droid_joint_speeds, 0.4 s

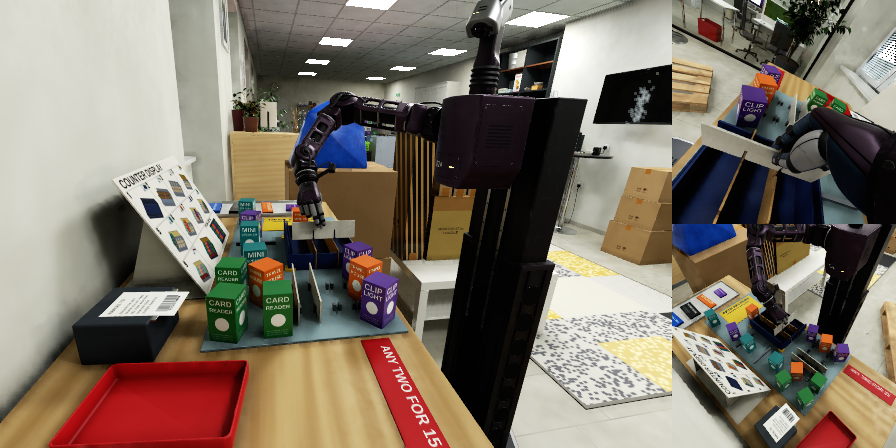R joints 103 38 -133 98 -26 34 117, 441 -65 118, -24 11 -97, 19 98 6, 0, tips 12 33 105, 20 43 105, 5 46 105, -8 36 47, -18 35 43. Torso joints 758. Base. Camera 583 772 386, -21 -93 -30, -98 21 4

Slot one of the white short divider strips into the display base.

[-0.05, -0.01, 0.00, 0.00, -0.06, -0.05, 0.01, 1.00, 0.003, 0.000, -0.001, 0.000, 0.000, 0.000, 0.000, 0.000, 0.000, 0.000, 0.000, 0.000, 0.000, 0.000, 0.000, -0.001, 0.000, 0.000, 0.000]
